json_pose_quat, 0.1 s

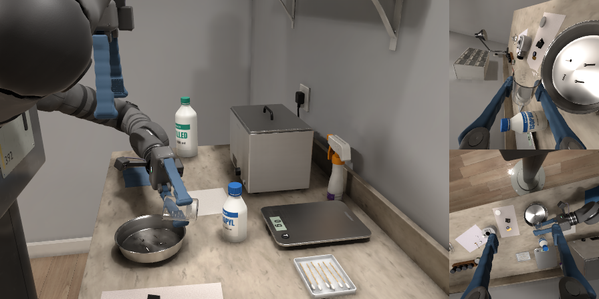R 319 -118 346, 0 0 -100, 0 100 0, 124. L 426 -60 96, 30 -91 -30, -15 27 -95, 46. Camera 433 -803 511, 10 93 -36, 99 -11 0
{"right": {"position": [0.319, -0.118, 0.346], "rotation": [0.000, -0.001, -1.000, -0.001], "gripper": 0.124}, "left": {"position": [0.426, -0.060, 0.096], "rotation": [0.077, -0.149, 0.792, -0.587], "gripper": 0.046}}

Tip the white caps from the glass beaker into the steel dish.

{"left": {"position": [0.423, -0.060, 0.093], "rotation": [0.112, -0.101, 0.796, -0.586], "gripper": 0.036}}
